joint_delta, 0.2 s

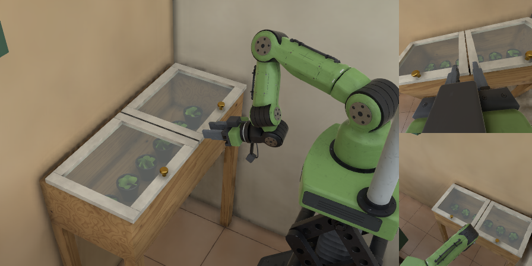R joints 20 81 26 130 41 -97 11, 468 -15 887, 94 0 -34, 0 -100 0, 34. Torso joints 289. Camera -37 1013 1838, 36 -68 -64, -88 -48 2

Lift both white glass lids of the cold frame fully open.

R462611439387518412560500
